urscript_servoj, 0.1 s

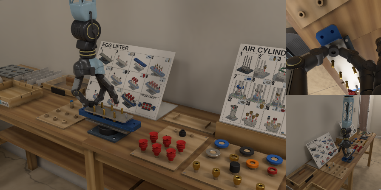R joints -10 71 -1 106 21 4 22, 611 85 897, 0 0 -100, 83 -56 0, 19, tips 0 -22 175, 30 99 175, 0 21 177, -30 95 176. Torso joints 867. Base. Camera -279 -722 1381, 79 50 -36, 53 -85 -1
servoj([-0.1762, 1.2346, -0.0259, 1.8440, 0.3747, 0.0697, 0.3849])
rq_move(223)
set_thumb([0.000, -0.022, 0.175])
set_index([0.030, 0.099, 0.175])
set_middle([0.000, 0.021, 0.177])
set_ring([-0.030, 0.095, 0.176])
set_torso([0.867])
set_base([0.000, 0.000, 0.0000])

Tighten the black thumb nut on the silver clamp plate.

servoj([-0.1766, 1.2351, -0.0281, 1.8439, 0.4042, 0.0702, 0.4162])
rq_move(247)
set_thumb([0.000, -0.012, 0.171])
set_middle([0.000, 0.004, 0.171])
set_ring([-0.030, 0.094, 0.176])
set_base([0.000, 0.000, 0.0001])
